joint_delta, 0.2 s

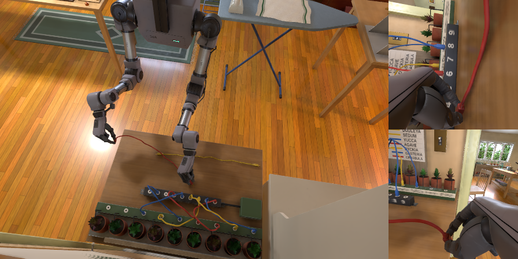R joints 16 -5 105 17 -72 16, 590 -152 87, 17 51 -84, 99 -10 14, 0, tips 15 37 124, 21 57 125, 5 45 63, -12 43 56, -28 40 51. L joints 22 -5 72 -21 -31 -35, 685 283 17, 49 55 -68, -83 53 -18, 1, tips 15 -34 125, 21 -58 127, 5 -44 74, -11 -40 66, -27 -38 59. Torso joints 458. Base. Camera 1010 338 1158, -48 -8 -87, -22 97 3

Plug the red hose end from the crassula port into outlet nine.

R500500500500500500501t506522491i498479490m500500500r500500500l500500500 L500500501500499499499t501491496i500511495m500500499r500500500l500500500 B500500500
